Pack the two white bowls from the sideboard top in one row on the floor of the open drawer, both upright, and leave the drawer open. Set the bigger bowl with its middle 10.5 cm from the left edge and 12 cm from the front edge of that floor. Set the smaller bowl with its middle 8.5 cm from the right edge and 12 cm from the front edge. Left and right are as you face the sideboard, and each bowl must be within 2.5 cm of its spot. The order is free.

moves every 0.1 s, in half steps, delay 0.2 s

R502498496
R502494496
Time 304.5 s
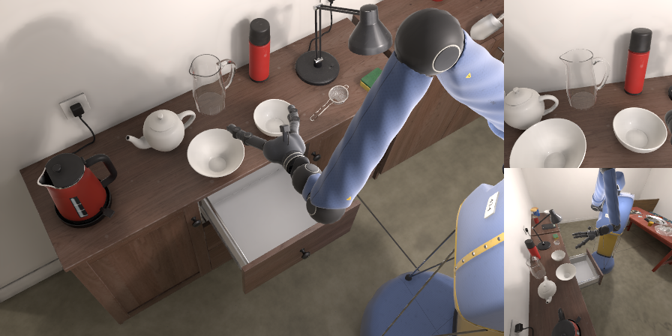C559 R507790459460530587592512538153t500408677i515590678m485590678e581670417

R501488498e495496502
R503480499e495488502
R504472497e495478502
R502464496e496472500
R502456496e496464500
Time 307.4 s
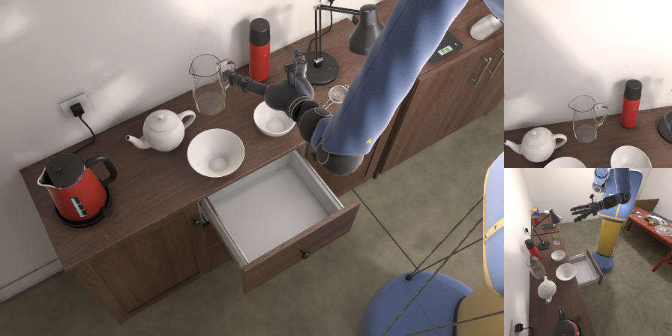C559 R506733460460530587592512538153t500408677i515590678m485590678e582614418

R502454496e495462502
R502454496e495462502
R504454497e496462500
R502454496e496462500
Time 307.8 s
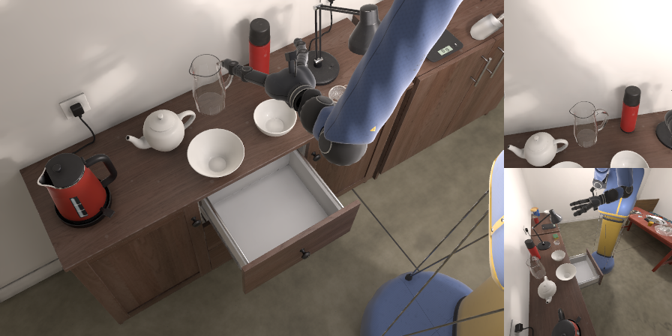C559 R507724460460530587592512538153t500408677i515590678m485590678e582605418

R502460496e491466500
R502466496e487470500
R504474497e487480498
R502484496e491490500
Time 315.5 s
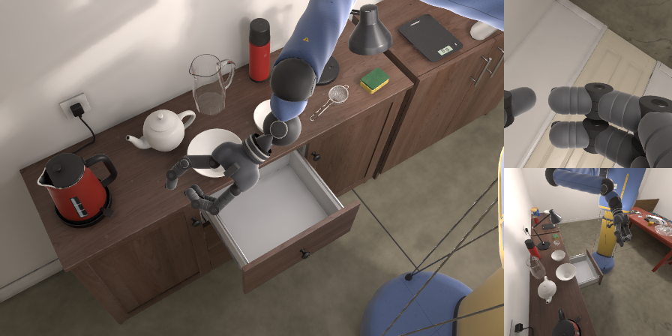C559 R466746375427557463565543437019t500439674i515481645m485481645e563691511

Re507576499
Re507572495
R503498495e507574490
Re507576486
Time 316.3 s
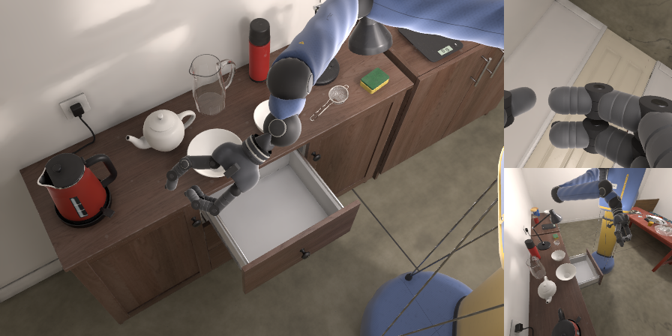C559 R466746375427557463565543437019t500439674i515481645m485481645e564721508

Re510566476
Re508554479
hold
hold
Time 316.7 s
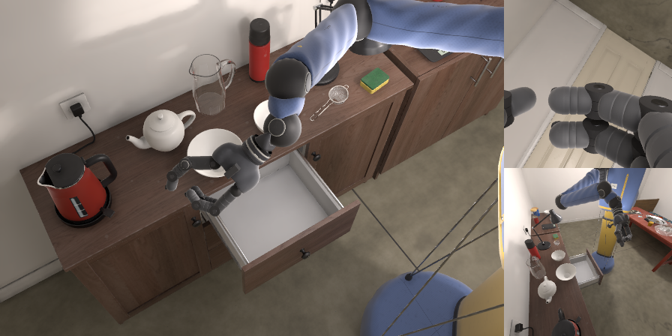C559 R466746374427557463565543437019t500439674i515481645m485481645e566735503

hold
hold
Re504510497
Re507534486
Re511558472
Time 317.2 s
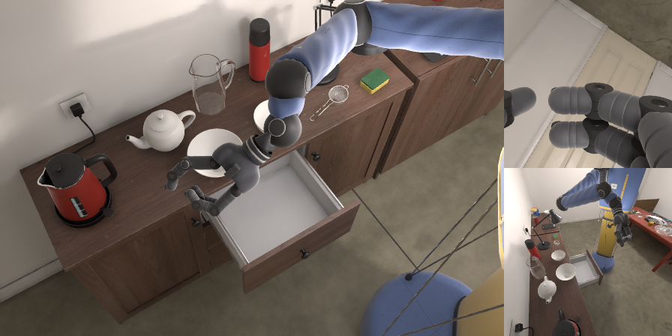C559 R466746374426556463565543437019t500439674i515481645m485481645e566738502

Re512568461
Re512568457
R502496496e515578447
Re519600429
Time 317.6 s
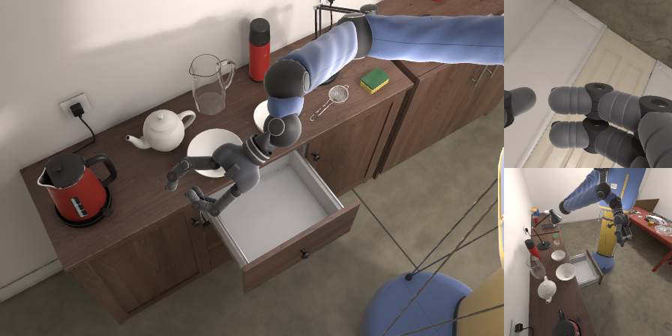C559 R466746374426556463565543437019t500439674i515481645m485481645e568746497

R504502493e517586433
Re514560444
Re514560440
R504498497e514552444
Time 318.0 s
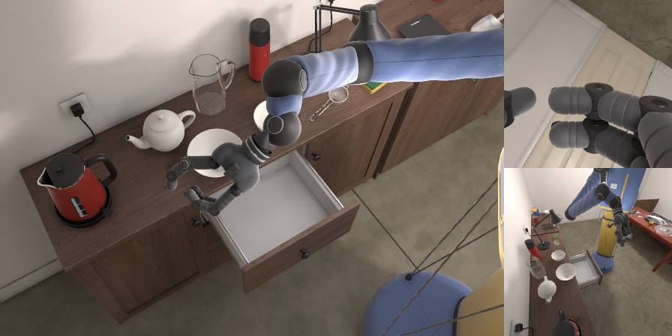C559 R466746374427556462565542437019t500439674i515481645m485481645e570761487

Re510532467
hold
hold
hold
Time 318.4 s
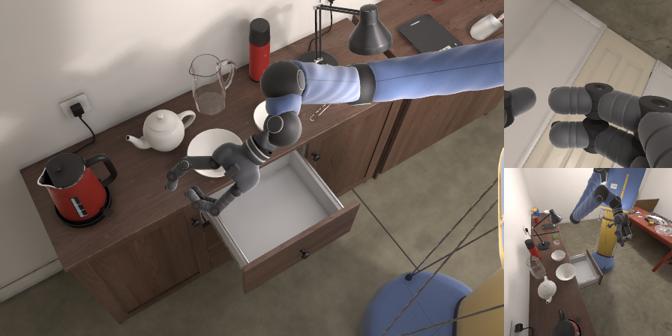C559 R466746375426556463565543437019t500439674i515481645m485481645e572770477

R506512510492510498500e514504527
R512526526484518497500e533514552
R518542545476526495500e556542550
R523550553470534494500
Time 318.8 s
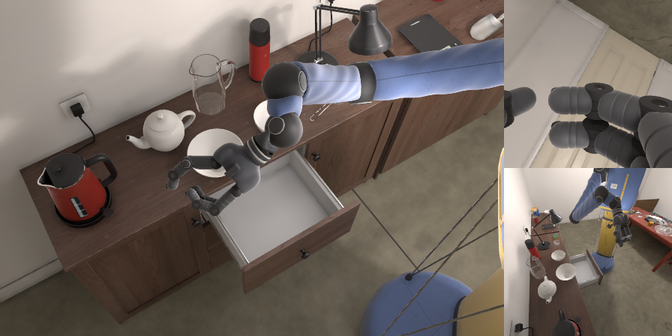C559 R466748376425556464562540432019t500439674i515481645m485481645e573771478

R525560559466540492500
R525562563465542494500
R525566563463542493500
R525564563463542493500
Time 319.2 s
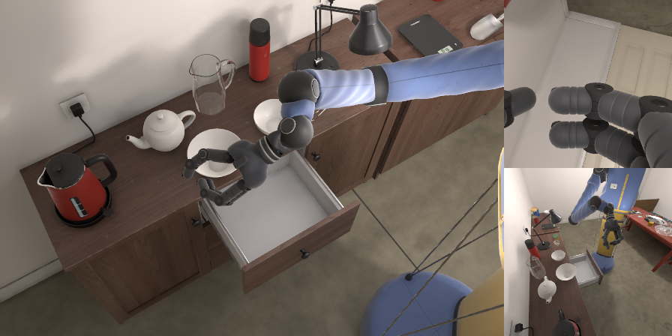C559 R470759388420553471544520413019t500439674i515481645m485481645e586782485

R524564565463544493500
R524564565465544494500
R526564566465544494500
R526564566462544495500
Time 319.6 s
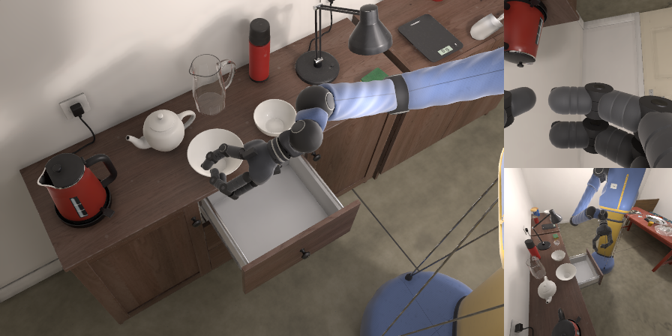C559 R474773403416552483516493402019t500439674i515481645m485481645e606797489

R524562565462544495500
R524562565465544494500
R524562565465544494500
R522562564465544494500
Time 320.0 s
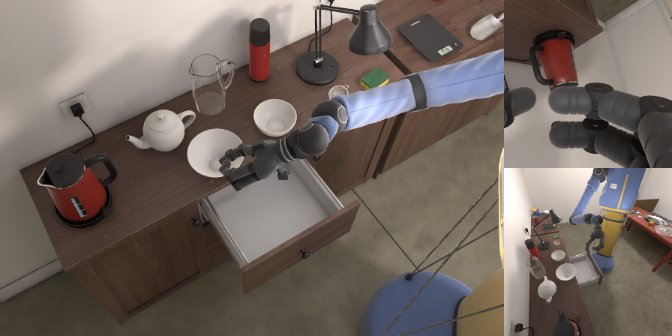C559 R479787417415553495485466407019t500439674i515481645m485481645e623803497

R522564564463544493500
R522562564464544491500
R522560564466542492500
R522560564466544492500
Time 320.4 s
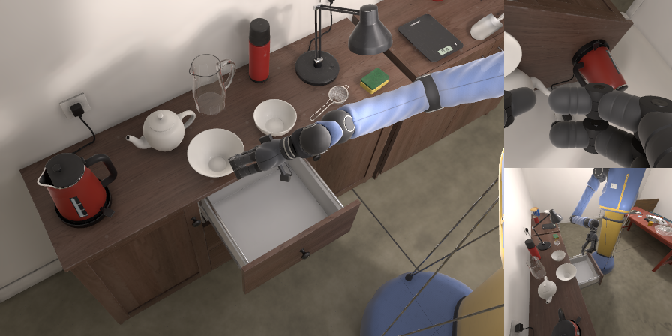C559 R484800432418558505457445428019t500439674i515481645m485481645e635807499

R521560566465544494500
R519560565465544494500
R519562565464544491500
R518560562464544491500
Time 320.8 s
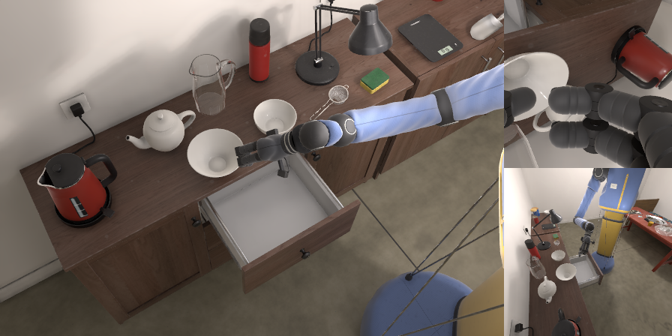C559 R488814447425564513437433461019t500439674i515481645m485481645e647815492

R516562563466544492500
R512568566468542493500
R501576556474534494500
R490578539482524496500
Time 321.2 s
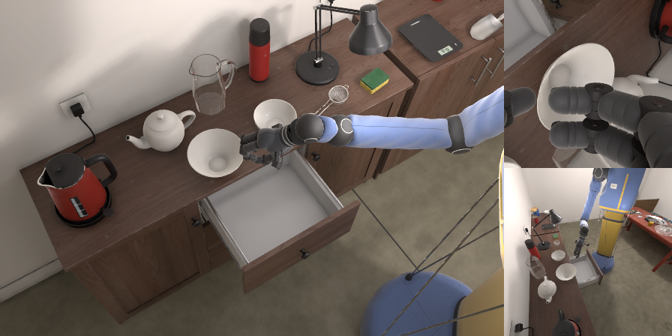C559 R492828461433573516426432500019t500439674i515481645m485481645e656824472

R480568523492514498500
R479554512498506499500
R486528502
hold
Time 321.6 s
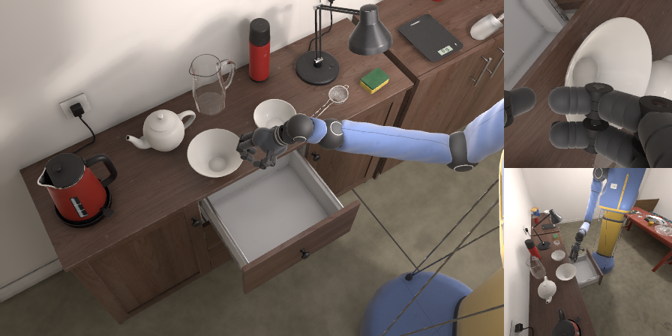C559 R490844469438576517426436520019t500439674i515481645m485481645e658828459

hold
R502496496500500500500
hold
R498498499
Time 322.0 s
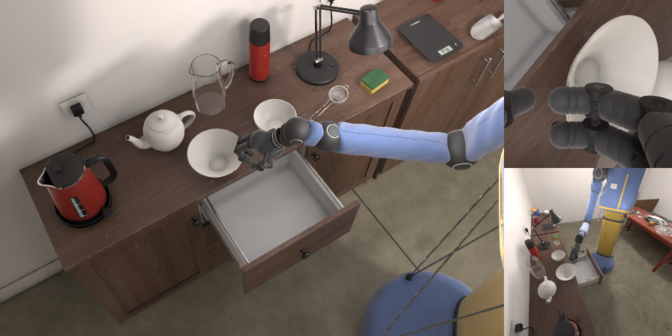C559 R489846470438576517426435520019t500439674i515481645m485481645e657827460

R483504507
R469512514
R464518514
R470524512
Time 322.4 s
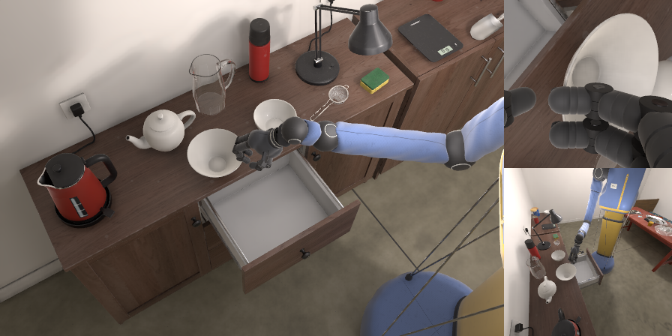C559 R486847471438577517426436520019t500439674i515481645m485481645e655827460

R475526510
R481526506
R485526504
R486524502
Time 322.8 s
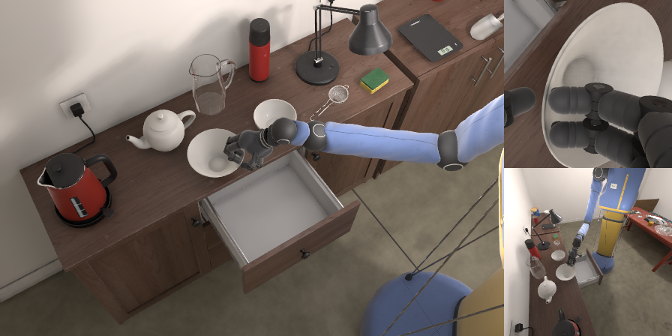C559 R479853474438577517426436520019t500439674i515481645m485481645e650826459

R491514500
Ri500499499
Ri500498498
hold
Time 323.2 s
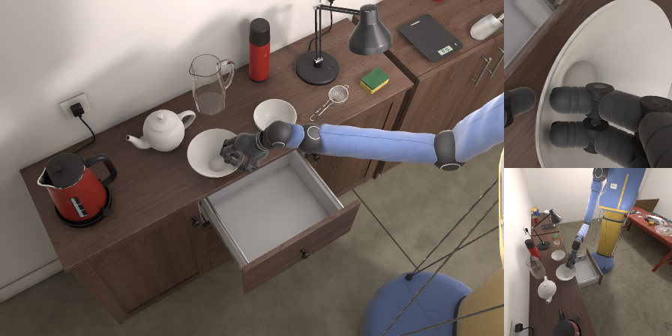C559 R477858475438577517426436520019t500439674i515481646m485481645e647826459

Rt500507500i500499501
Rt500521501i500500501
Rt500521501i500498498
Rt500517500i500498496
Rt500513499i500497495
Rt500515498i500495492m500499499
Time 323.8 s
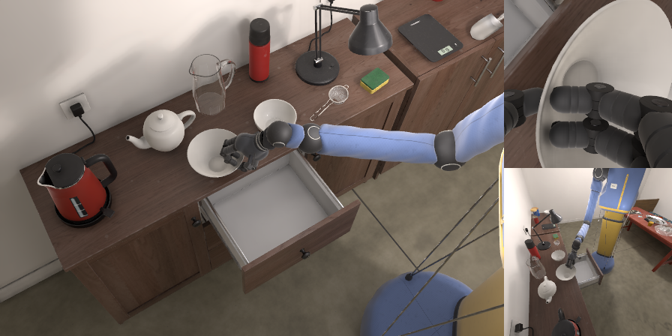C559 R477858474438577517426436520005t500453675i515481647m485481645e648826459

Rt500517498i500494491m500498498
Ri500492490m500496496
Ri500491491m500494495
R502494496m500491492
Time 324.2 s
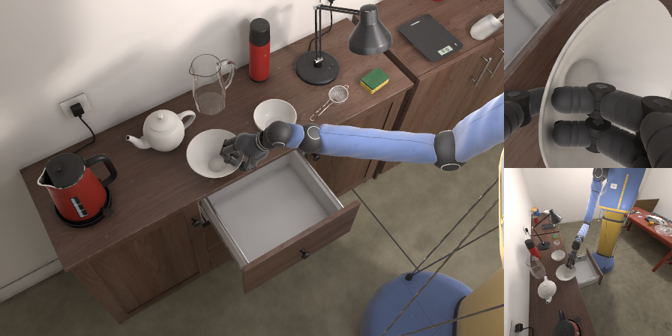C559 R477858475438577517426436520004t500456676i515482646m485483647e647826459

hold
hold
hold
hold
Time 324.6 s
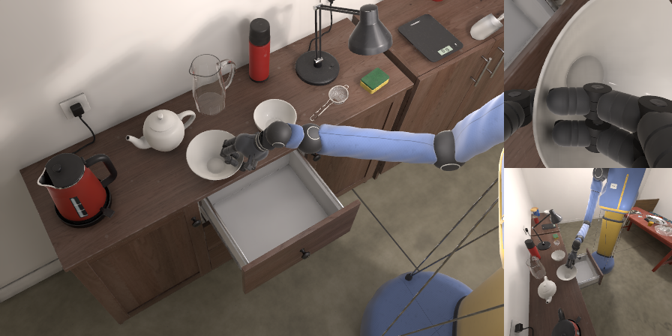C559 R477858474438577517426436520003t500456676i515479644m485482647e647826459

hold
R503490499
R503488499
hold
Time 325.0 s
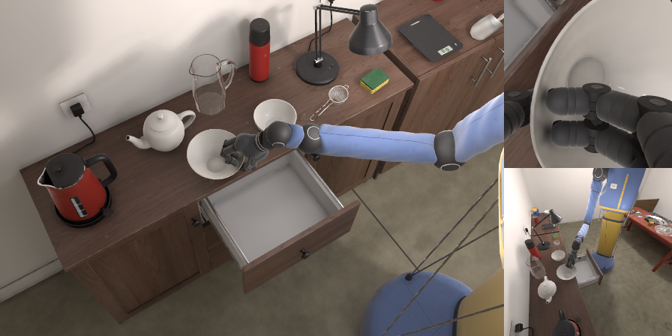C559 R477858474438577517426436520002t500455676i515479643m485481647e647826459

hold
hold
Re500496509
Re501492530
Re500490545
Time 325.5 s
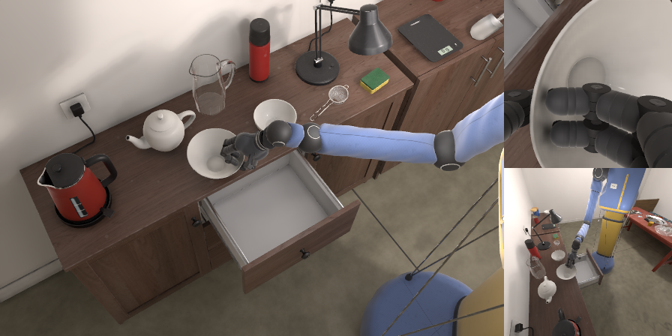C559 R477857475438577517426436520002t500455676i515479643m485481647e647826459

Re499490551
R503494499e499488551
Re499486548
R504486495498500499500e493488532
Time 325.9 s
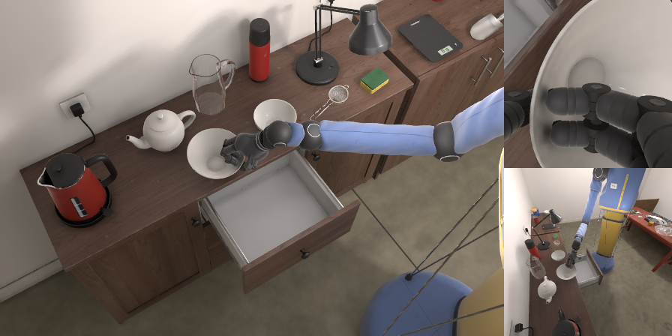C559 R477857474438577517426436520002t500455676i515479643m485481647e648824467

R505466489496498494500e482498491
R511446477494496490500e477508447
R526438461493490488500e480518410
R544448450495484488500
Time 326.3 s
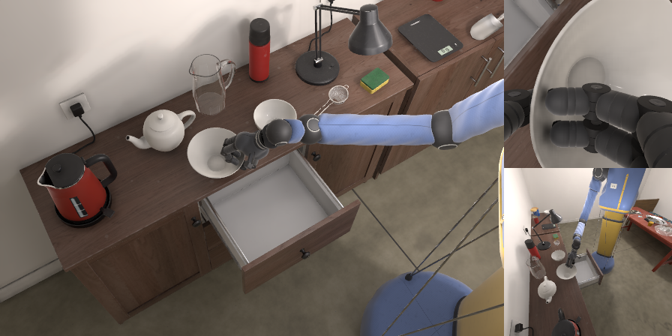C559 R477855474440578516425438521002t500455676i515479643m485481646e646822473

R565472440496474494500
R581492435499468497500
R587502431500466500500
R584508432500464500500
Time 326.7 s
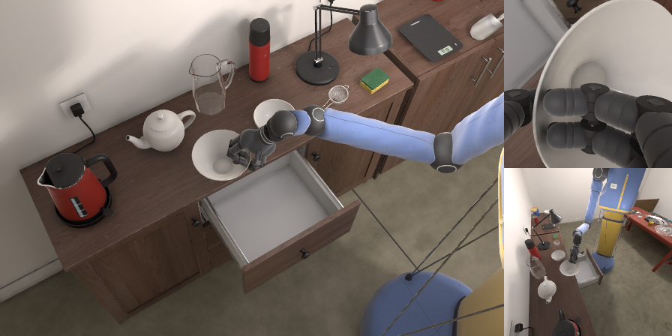C559 R486846465445583506418444514001t500455677i515478641m485479644e647826453

R581522435500464500500e533506392
R574542440500466500500
R565566454500468500500
R551582465498472499500
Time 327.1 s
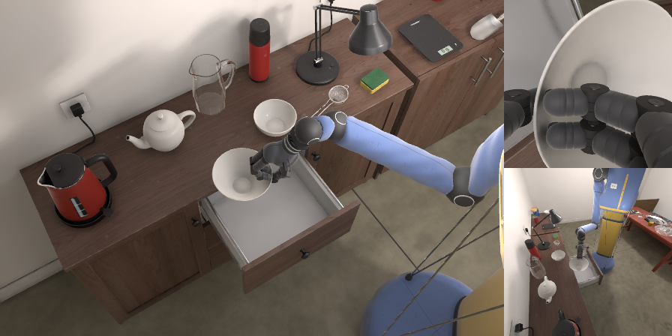C559 R503849450445583493417444493001t500455677i515478641m485479644e656829428

R535590479498480499500
R522586486497486501500
R514570494499490502500
R509548495499492502500
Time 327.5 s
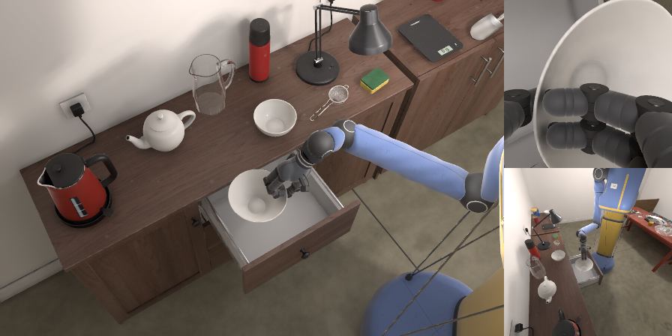C559 R513865443448584482419445477000t500455677i515477641m485479644e666831427

R505522498
hold
hold
hold
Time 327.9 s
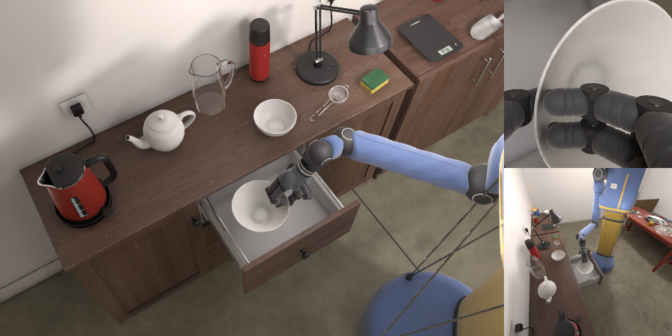C559 R515877442449584479421445473001t500455677i515478642m485479644e670831433

hold
R501496498501500503500
R501498498
hold
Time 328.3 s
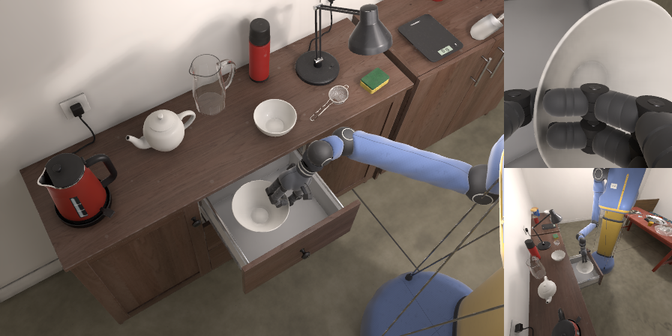C559 R515877442449584479421445473001t500455677i515478642m485479644e670831433

hold
hold
R502516496500500500500
R503538495498500499500
R504556493499500497500
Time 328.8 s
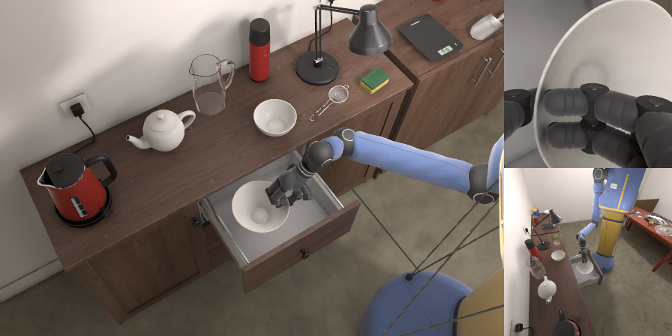C559 R515877442449583479421445473001t500455677i515478642m485479644e671831434

R504560493499500497500
R503558490
R502554492500500500500
R501552494
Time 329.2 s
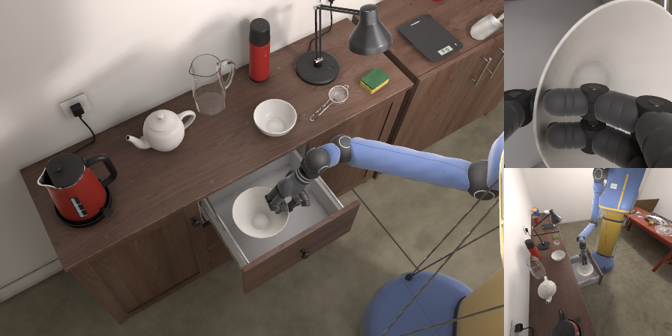C559 R515889441451585479420447473000t500455677i515478641m485479644e672831437

R497550496
R496546494
R498538495
R500530496
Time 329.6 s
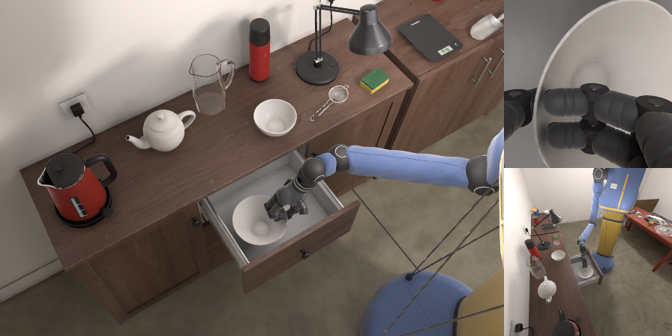C559 R514901440452585479419448473000t500455677i515478641m485479644e672831441

R500522496
R499518497e491500496
R501516498e491500496
R501508498
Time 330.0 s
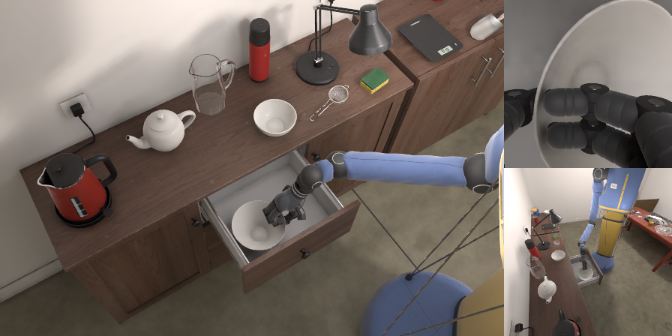C559 R513909440452585479419448473000t500455677i515478642m485478644e671831442

hold
hold
hold
Rt500488498i500506507m500504502
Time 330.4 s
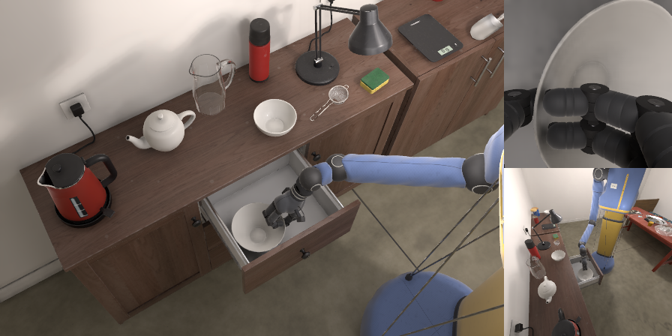C559 R513912440452585479419447473001t500455677i515478642m485479644e670831442

Rt500491497i500509510m500506503
Rt500491497i500510511m500507504
R503500499501500498500t500491497i500503503m500502502
R501502498t500491498i500497496m500498499
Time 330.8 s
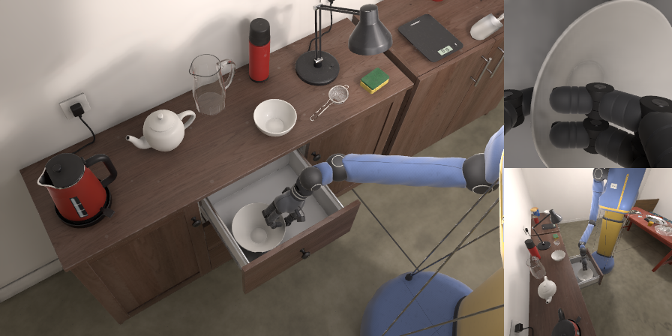C559 R513911440451585479420447473013t500447675i515483648m485482646e670831442

Rt500494499i500495494
Rt500498501i500496496
Rm500498499
Ri500499499
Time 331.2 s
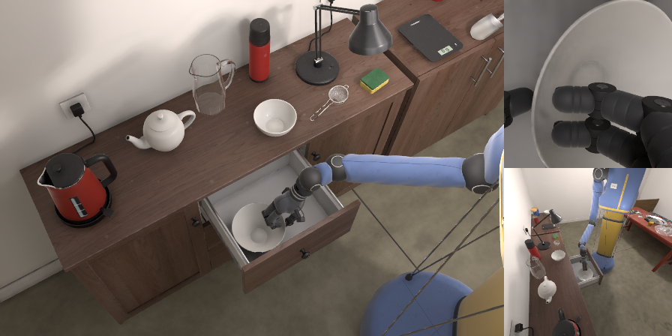C559 R513912440452585479419448473021t500439673i515482647m485482646e670831442

hold
hold
R512476503
R521452508
R528434511499502502500
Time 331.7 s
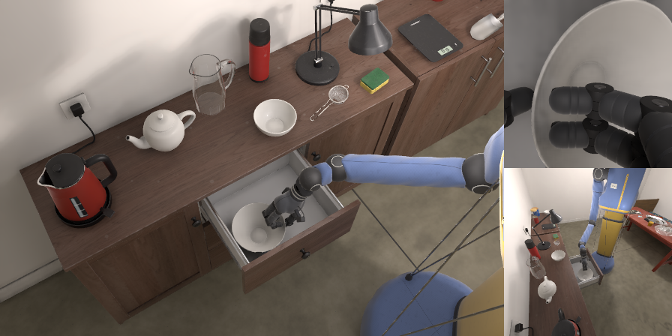C559 R513912440452585479419448473020t500439674i515481645m485480645e670831442

R531426513497504501500
R531416515494510499500
R528412516489520499500
R523408516484534501500
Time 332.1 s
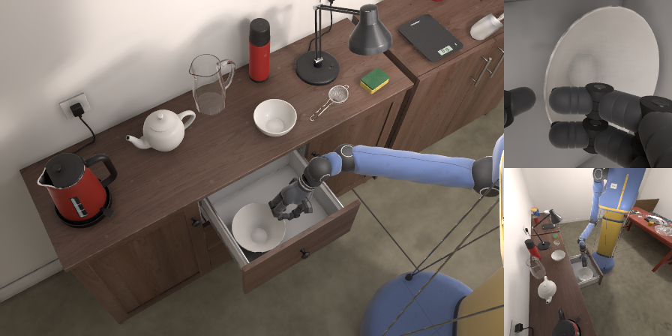C559 R519898443451585479419447475019t500439674i515481645m485480645e676831439

R521404517479544501500
R520404519477550502500
R519404520475550501500e507494432
R520408523475550501500e512496470
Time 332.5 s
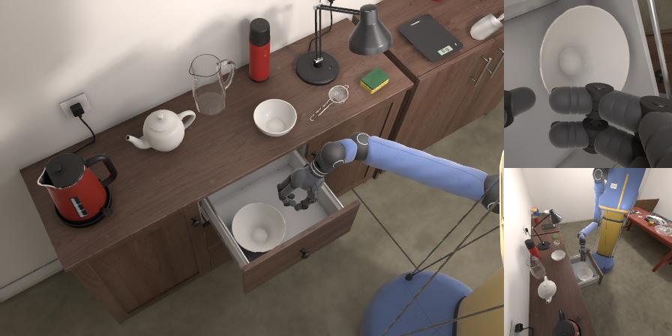C559 R524879446446582482416445503019t500439674i515481645m485480645e680831425

R516414530477550502500e519500507
R515422538477550502500e515502510
R512432544477550502500e506502505
R508444551477550502500e500500500
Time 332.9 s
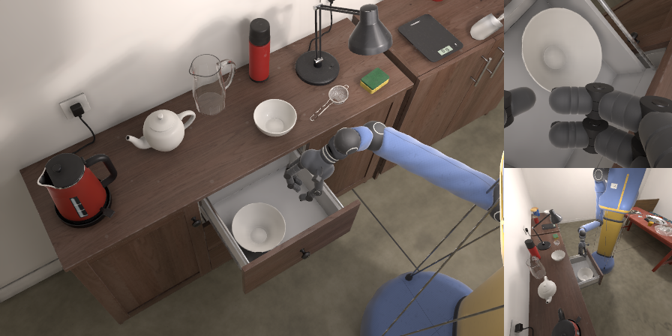C559 R528861452439578488425448542019t500439674i515481645m485480645e683830417

R505454558477550502500e499500511
R502464568477548502500e496500518
R501474576477550502500e485500504
R498480581477550502500e474500485
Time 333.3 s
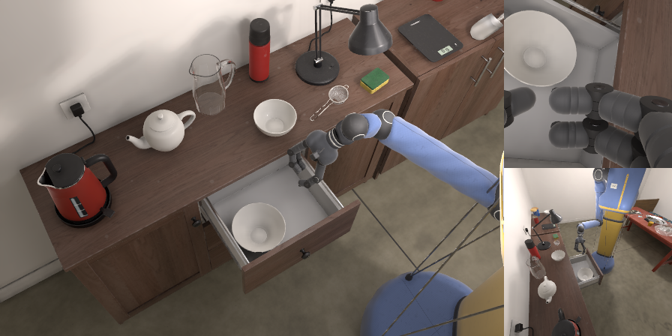C559 R530850464435576497447458573019t500439674i515481645m485480645e684831418

R498482581479550503500e478502505
R498482586479550501500e485504531
R498482586479550501500e480502528
R496482585479550501500e469498514
